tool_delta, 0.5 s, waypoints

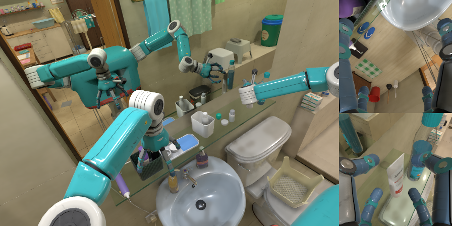R 352 542 815, 39 42 82, 50 65 -58, 60, tips 0 -37 123, 37 0 123, 0 37 123, -36 0 123. L -90 487 388, 0 100 0, 83 0 55, 126, tips 0 73 123, 73 0 123, 0 -73 123, -73 0 123. Camera 679, -7 62 78, 99 12 0

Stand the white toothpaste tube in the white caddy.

R500500528500500500478t500513498i486500498m500486498r514500498 L499500499
